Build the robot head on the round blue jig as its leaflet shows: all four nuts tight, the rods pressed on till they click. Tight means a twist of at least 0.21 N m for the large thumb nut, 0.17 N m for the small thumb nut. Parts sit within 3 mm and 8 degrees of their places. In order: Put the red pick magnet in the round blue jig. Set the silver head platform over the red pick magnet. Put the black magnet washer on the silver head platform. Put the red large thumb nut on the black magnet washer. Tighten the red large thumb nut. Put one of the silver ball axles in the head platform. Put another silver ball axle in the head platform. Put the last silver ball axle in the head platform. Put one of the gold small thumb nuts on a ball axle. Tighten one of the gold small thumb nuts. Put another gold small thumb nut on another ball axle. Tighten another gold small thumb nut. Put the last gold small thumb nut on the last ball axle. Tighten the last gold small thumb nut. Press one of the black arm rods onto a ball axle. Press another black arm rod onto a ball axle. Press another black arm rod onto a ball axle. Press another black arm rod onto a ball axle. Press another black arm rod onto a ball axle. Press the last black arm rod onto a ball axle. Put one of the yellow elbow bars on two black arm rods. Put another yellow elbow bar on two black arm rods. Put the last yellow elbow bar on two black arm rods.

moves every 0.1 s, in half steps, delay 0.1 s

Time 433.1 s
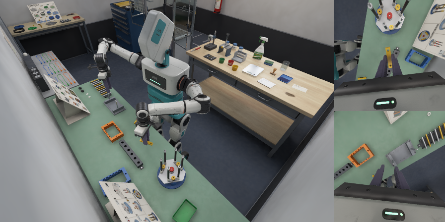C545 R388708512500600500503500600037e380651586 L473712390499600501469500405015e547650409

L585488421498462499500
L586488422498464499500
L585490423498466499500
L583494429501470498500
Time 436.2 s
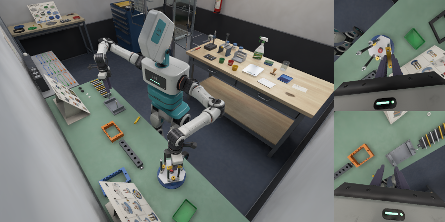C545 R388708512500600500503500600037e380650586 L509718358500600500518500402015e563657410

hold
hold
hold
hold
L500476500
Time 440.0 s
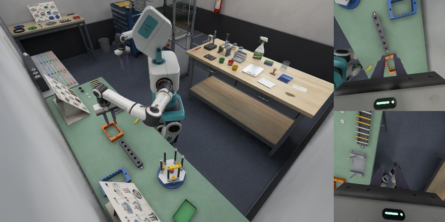C545 R409708599500600499573501568037e459651658 L408706429500600500412500453030e470657398

B500500451
B500500459
R498500499 B500500469
L501500498 B500500478
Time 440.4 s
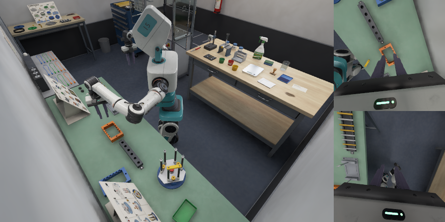C545 R420708611500600500582501557037e476651662 L395706443500600500406500466030e454658403

B500500488
R500500497 L500500497 B498500494
B490500491
B479500480
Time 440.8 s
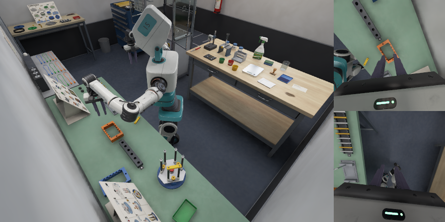C545 R424708614500600500584500554037e482651662 L393707447500600500405500470030e452658404

B468501467
R506498502 B458501456
L502498501 B450502448
B443503441
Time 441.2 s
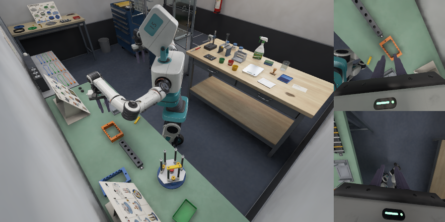C545 R453708620500600500590500543037e515651661 L400706459500600500402500482030e453658409

R503500500 L502498501 B438504436
B436504433
B435504432
R500500500 B436504434
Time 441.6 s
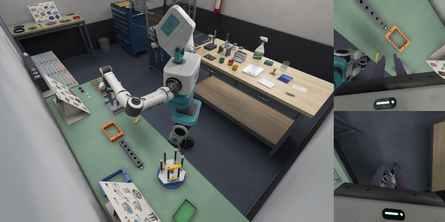C545 R494708623500600500596501526037e569651650 L414706473500600500400500500030e457657415

B440504437
B445503443
B452502450
R497500500 B461502459
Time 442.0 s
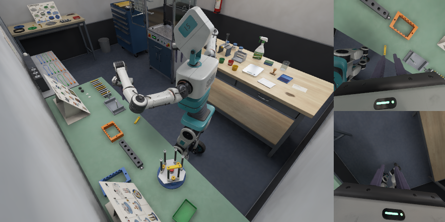C545 R536708618499600500600501508037e613651632 L430706485500600500402500518030e461657420

L498502499 B472501470
R494500501 B482500481
hold
R496502502 L497502500
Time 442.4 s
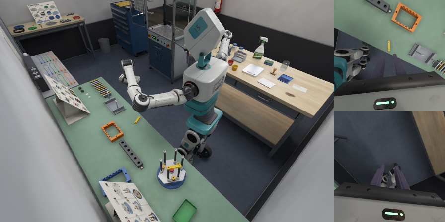C545 R554708613499600500600501500037e628651623 L438706489500600500404500526030e463658422

hold
hold
hold
hold
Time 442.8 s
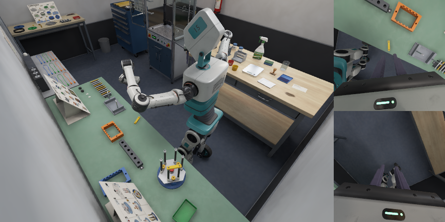C545 R553708613500600500600500500037e627651623 L437706489500600500403500526030e463658421

hold
L500500500
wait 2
L500524500500502500500
L500552500
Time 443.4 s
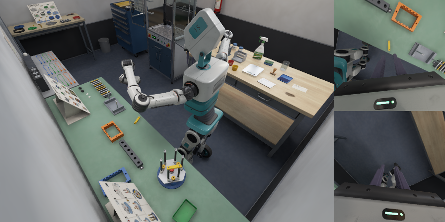C545 R554708613500600500600500500037e627651623 L437707489500600500404500526030e463659421

L498578499500504500500
L498594499500506500500
L501604498500508500500
L501610498502510501500
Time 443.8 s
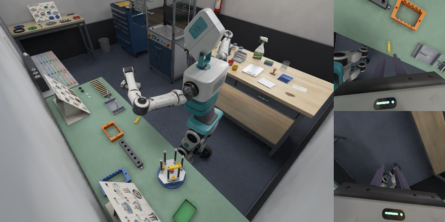C545 R554708613500600500600500500037e628651623 L437725489500600499405500530030e463665419

L500608500502510501500e498518499
L500600500500508500500
L500584500502506501500
L501570498503504500500
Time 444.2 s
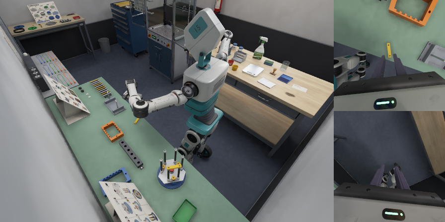C545 R554708613500600500600500500037e628651623 L437748489500600499407500536030e462669420

L500550500
L500534500500502500500
L500518500
hold
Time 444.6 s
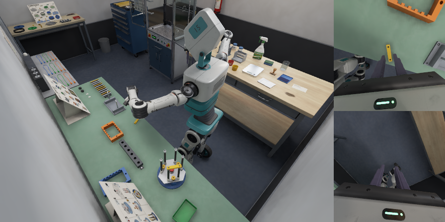C545 R554708613500600500600500500037e628651623 L437758489500600500408500538030e461671421

hold
hold
hold
L500514500
L498532499
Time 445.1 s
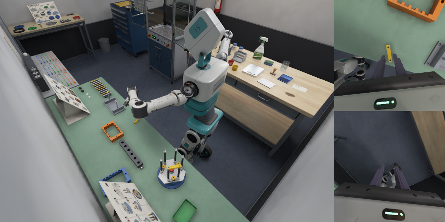C545 R554708613500600500600500500037e627651623 L437758489500600500407500538030e461671421

L498542499
L500544500
L500536500
L500524500
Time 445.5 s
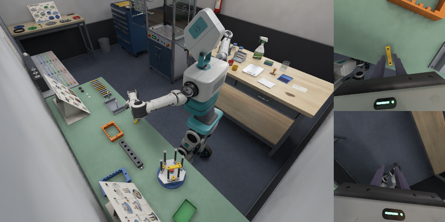C545 R554708613500600500600500500037e628651623 L437767488500600500407501538030e460673423

L500512500502500501500
hold
hold
hold
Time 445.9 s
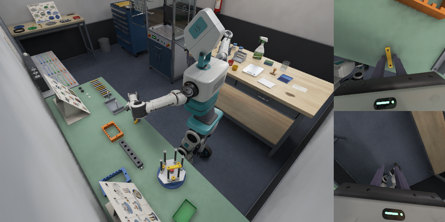C545 R554708613500600500600500500037e628651623 L437770488500600500407500538030e460673423

L500498500500500500470
hold
L500500500
hold
hold
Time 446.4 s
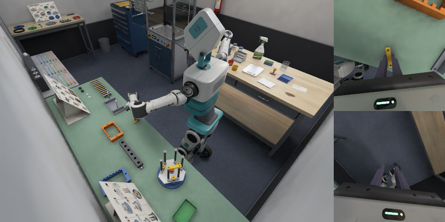C545 R554708613500600500600500500037e627651623 L437769488500600500407500538015e460673423

hold
L500490500
L500472500
L500450500
L500436500
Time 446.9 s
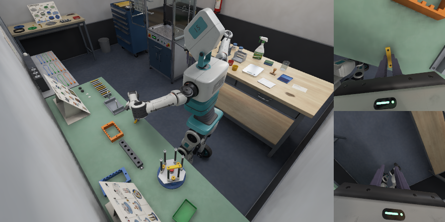C545 R553708613500600500600500500037e627651623 L437765489500600501407500538015e461672421

L500436500
L501450498
L500468500
L500486500
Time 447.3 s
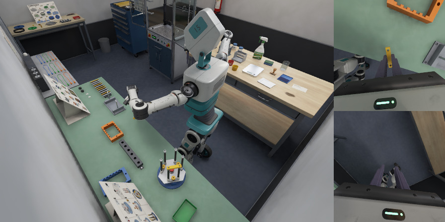C545 R554708613500600500600500500037e627651623 L437753488500600501407500538015e462671419

hold
hold
L513488519500506500500
L528474540500514500500
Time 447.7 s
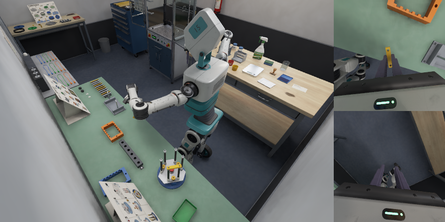C545 R554708613500600500600500500037e627651623 L438752489500600500408500538015e462670420

L543460561499524502500
L554452576500534500500
L558448584498540499500
L558446587501546498500e478456575
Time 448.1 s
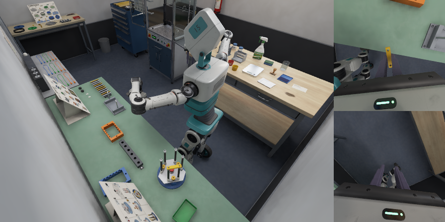C545 R554708613500600500600500500037e627651623 L449741505499600500420500560015e456665432

L561444586501550498500e482456579
L562444585501550498500
L561446586500552500500
L558446587500552500500
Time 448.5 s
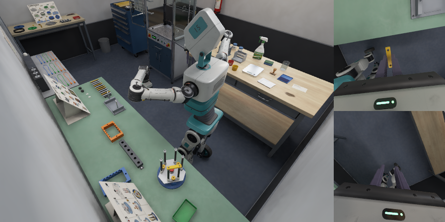C545 R554708613500600500600500500037e627651623 L461730522500600500444500583015e453656450

L559446585501552498500
L559446585501550498500e513464591
L559446585500548500500
L559446585500544500500
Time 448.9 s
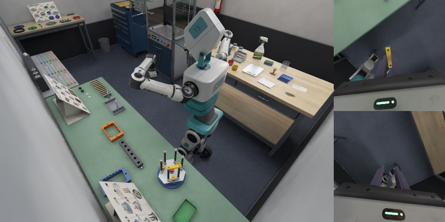C545 R553708613500600500600500500037e627651623 L473718541500600499480500598015e456648471

L555452577501538498500
L547458568503530500500
L537466554503520500500
L528474540502514501500
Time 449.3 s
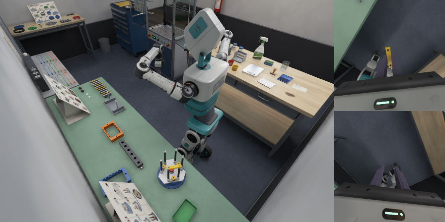C545 R554708613500600500600500500037e627651623 L485708557500600500507500600015e462645487

L515486521500508500500
hold
hold
hold
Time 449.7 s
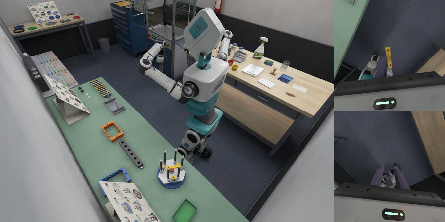C545 R554708613500600500600500500037e627651623 L488705561500600500512500599015e463644490

hold
B494500506
B484500517
B472499528
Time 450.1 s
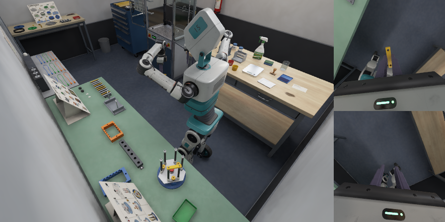C545 R553708612500600500600500501037e627651623 L488706559500600499510500599015e466644486

L502498497502500501500 B462499539
R501498498 L501498498 B453498548
B446497556
R500500497 B440497562
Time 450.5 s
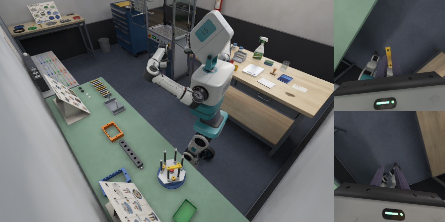C545 R553708598500600500599500514037e625651617 L495706537500600500498500600015e485644459

B436496565
L501500498 B435496567
B436496567
L500500500 B438496564
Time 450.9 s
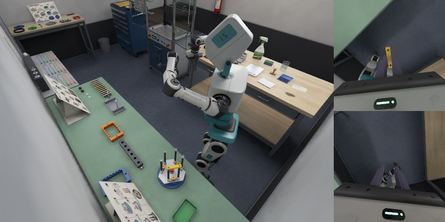C545 R558708575500600500594500534037e623650609 L513706504500600500478500597015e518644426

B443497559
B449497552
B457498544
L498502503 B467499534
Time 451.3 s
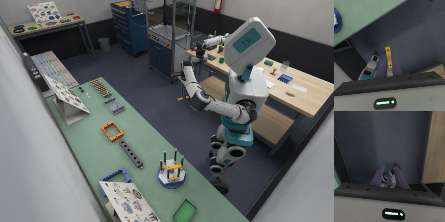C545 R565708558500600500587500549037e624650603 L533705480500600500461500592015e550644404

B478500524
R498502503 L498502503 B489500512
B500500506
L498500503 B509500511
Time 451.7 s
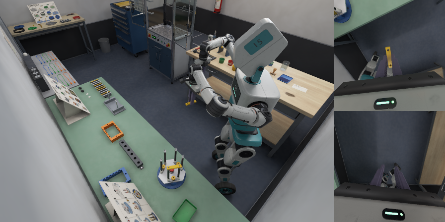C545 R568708552499600500584500555037e624651601 L541705472500600500455500590015e559644400

R497500500 B518500523
B526501535
R497500498 L497502498 B533502545
L497502498 B539502555
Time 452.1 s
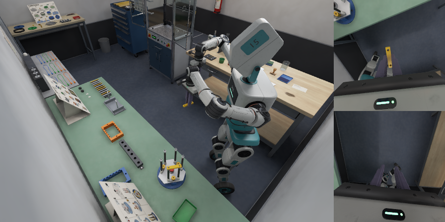C545 R553708546499600500579501561037e600651599 L532705465500600500449500586015e556644392

B545502563
R497500498 B550503569
B553504573
L500500497 B555504576
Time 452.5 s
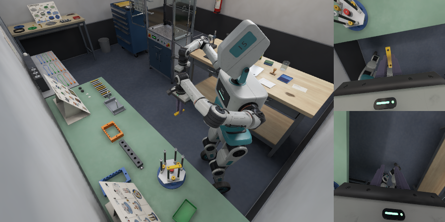C545 R519708526500600500566500575037e553650586 L515706442500600500433500574015e552644375

R501500498 B556504577
L501500498 B556504576
B554504574
B551503570
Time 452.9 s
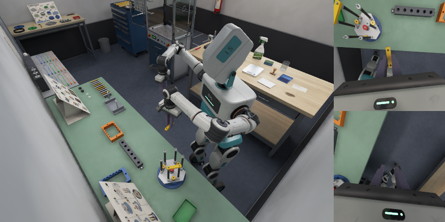C545 R484708494500600500546500589037e504650561 L500706412500600500417500556015e552644355

B546503563
B540502555
B534502547
L500498503 B527501537
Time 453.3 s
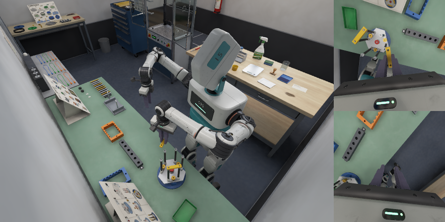C545 R463708464500600500529500596037e472650535 L494706385500600500408500540015e555644340

B519500526
R502500504 B510500514
R503500507 L501498506
hold
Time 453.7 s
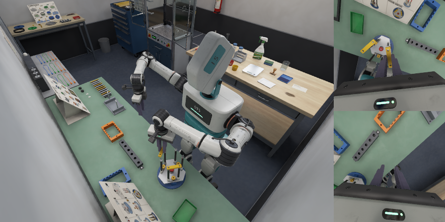C545 R457708452500600500522500597037e463651526 L492706376500600500406500534015e556644336

hold
hold
hold
hold
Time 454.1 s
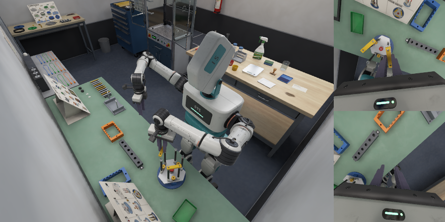C545 R457708453500600500523500597037e464651527 L492706377500600500406500534015e556644337

hold
L503514500
L503528500500502500500
L503528500
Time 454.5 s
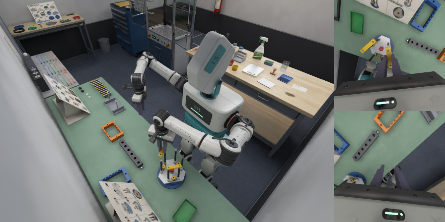C545 R457708453500600500523500597037e464651527 L493709376500600500406500534015e556645336

L503520500500502500500
L503510500
L500504500
hold
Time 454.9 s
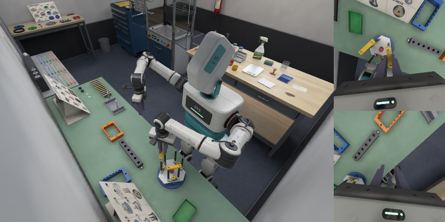C545 R457708453500600500523500597037e464651527 L493711376500600500406500535015e556647335

hold
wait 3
L500508500
L500514500500502500500
L500516500
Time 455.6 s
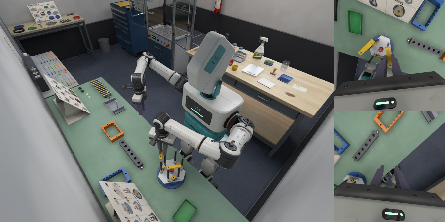C545 R457708453500600500523500597037e464651527 L493713376500600500407500536015e556647335

L500512500
L500510500
L500510500
hold
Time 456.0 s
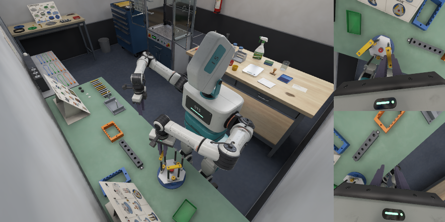C545 R457708453500600500523500597037e464651527 L493715376500600500407500536015e555649335

L500502500
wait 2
L500508500
L500514500
L500512500
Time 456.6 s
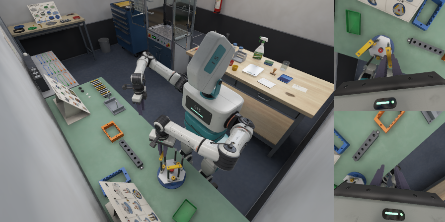C545 R457708453500600500523500597037e464651527 L493717376500600500407500536015e555650334

L500506500
hold
L500502500500500500515
hold
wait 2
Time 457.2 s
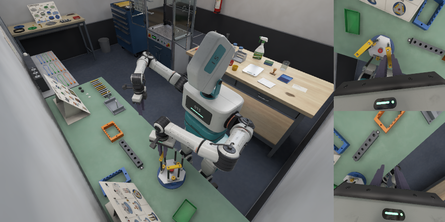C545 R457708453500600500523500597037e464651527 L493718376500600500407500536016e555650334

hold
hold
hold
hold
L501472498500498500500
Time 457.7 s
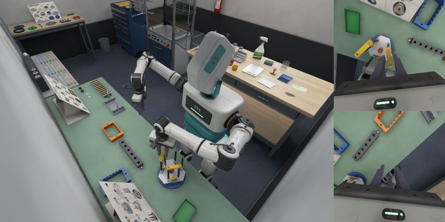C545 R457708453500600500523500597037e464651527 L493718376500600500407500536030e555650334

L503446490501492498500
L510446455504476498500
L518464417507462497500e551490470
L522488395508450499500
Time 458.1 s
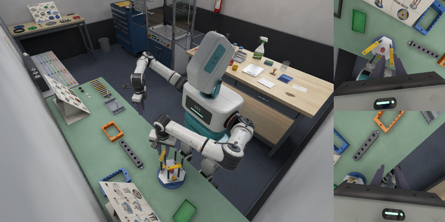C545 R457708453500600500523500597037e464651527 L495708367501600503402500520030e562647331

L521506389510444500500
L521516389510440500500
L522520392509438501500
L519522395509436501500
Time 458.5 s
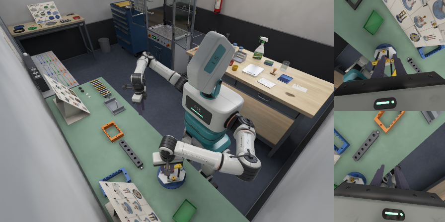C545 R457708452500600500523500597037e464651527 L500711343497599511403500475030e575652323

L518520397509434504500e555518478
L518520397508432506500e556518481
L518520397508432506500e551518485
L515520397507432507500e548518488
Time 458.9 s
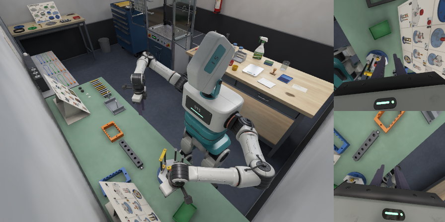C545 R457708453500600500523500597037e464651527 L504715320487598514428501431030e587656319

L512518398506430509500e549518491
L515518397505430511500e543516492
L516518396503430512500
L516518393502430511500
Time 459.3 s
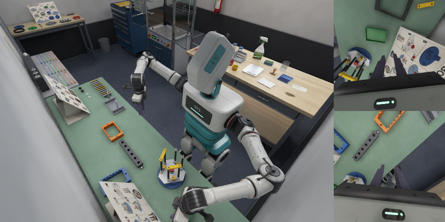C545 R457708452500600500523500597037e464651527 L508720295472596506480501402030e596660317

L516518393499430512500
L517518391498432513500
L518520390496432512500
L519522388496432509500
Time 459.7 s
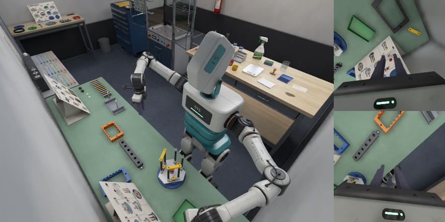C545 R457708453500600500523500597037e464651527 L512723274465593491526500403030e601663316

L520528391495434511500
L520542394493436510500e488512499
L521556399491438509500e477514498
L517574416490442507500e468520497
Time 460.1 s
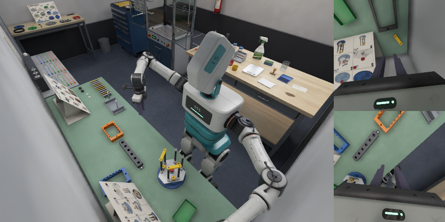C545 R457708453500600500523500597037e464651527 L517734248469590468573501431030e597666315

L513588435491446506500
L508588459492456504500
L505578476493466503500
L503560490494476501500
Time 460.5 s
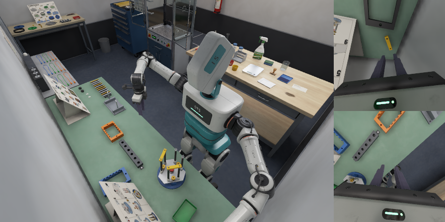C545 R457708452500600500523500597037e464651527 L519751240478588457589500455030e590672315

L501542496496484502500
L498522499
hold
L499500502500500500500
